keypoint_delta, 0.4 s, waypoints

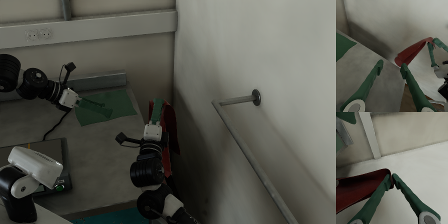R -19 692 981, 10 -24 96, 2 -97 -25, 2. L -204 756 1033, 77 57 28, 51 -28 -81, 54. Camera 1878, 1 59 80, 100 -2 0

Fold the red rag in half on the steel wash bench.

R500500500500496499500504501 L500500500
